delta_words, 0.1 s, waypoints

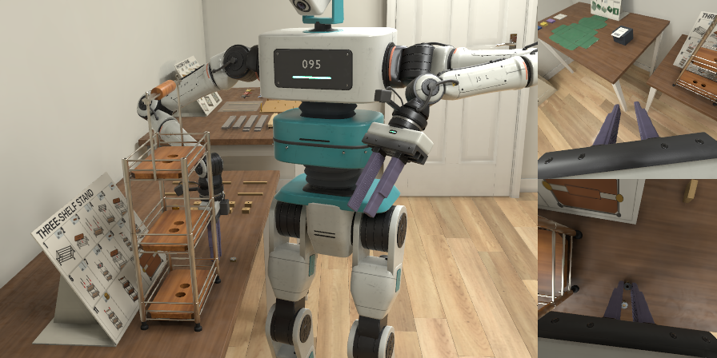R -175 707 1520, 1 100 0, 11 0 99, 17. L 162 408 1066, -52 77 -38, -60 0 80, 32. Base. Camera 729, -1 31 95, 100 4 0

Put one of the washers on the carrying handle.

R left 11 up 47 away 2 tipaway 0 close 2 L left 1 B500500500
